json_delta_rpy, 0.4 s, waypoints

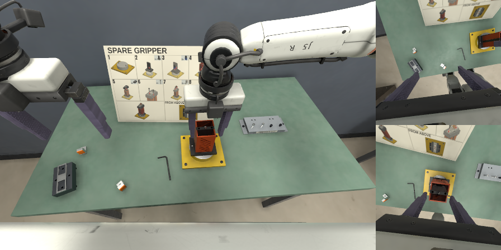R 400 -56 962, 0 0 -100, 7 -100 0, 74. L 332 252 1064, 0 0 -100, 3 -100 0, 128. Base. Head 0 54. Camera 143 0 1357, 58 0 -81, 0 -100 0

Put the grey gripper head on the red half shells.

{"right": {"position": {"x": 0.1, "y": -60.0, "z": 30.0}, "rotation": {"roll": 0.2, "pitch": -0.4, "yaw": 0.1}}, "left": {"position": {"x": -10.1, "y": 60.0, "z": -70.0}, "rotation": {"roll": -0.1, "pitch": 0.1, "yaw": 7.9}, "grip": 0.80}, "base": {"forward": 0.0, "left": -0.1, "turn_left": 0.0}, "head": {"pan": 0.1, "tilt": -0.1}}
